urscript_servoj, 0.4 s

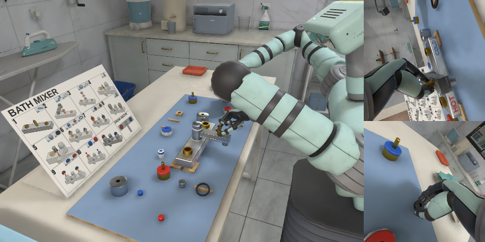R joints 121 87 -115 116 -143 90 -96, 546 -379 39, 0 0 -100, 62 -79 0, 17, tips 13 24 104, 20 55 105, 5 54 105. L joints 133 28 -99 127 94 -123 114, 464 -3 99, 56 56 -61, -74 67 -6, 3, tips 14 -27 104, 13 -49 105, 5 -37 56. Torso joints 130. Base. Camera 264 759 587, 36 -79 -50, -92 -40 -3
servoj([2.1114, 1.5249, -2.0029, 2.0169, -2.4943, 1.5695, -1.6770]) # right
rq_move(200) # right
set_thumb([0.013, 0.024, 0.104]) # right
set_index([0.020, 0.055, 0.105]) # right
set_middle([0.005, 0.054, 0.105]) # right
servoj([2.3135, 0.4825, -1.7290, 2.2091, 1.6364, -2.1457, 1.9915]) # left
rq_move(244) # left
set_thumb([0.014, -0.027, 0.104]) # left
set_index([0.013, -0.049, 0.105]) # left
set_middle([0.005, -0.037, 0.056]) # left
set_torso([0.130])
set_base([0.000, 0.000, 0.0000])

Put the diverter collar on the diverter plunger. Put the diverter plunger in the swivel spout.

rq_move(247) # right
set_thumb([0.013, 0.035, 0.101]) # right
set_index([0.019, 0.048, 0.103]) # right
set_middle([0.006, 0.049, 0.104]) # right
servoj([2.3087, 0.4785, -1.7348, 2.2083, 1.6303, -2.1458, 1.9962]) # left
rq_move(255) # left
set_thumb([0.014, -0.032, 0.102]) # left
set_index([0.014, -0.044, 0.104]) # left
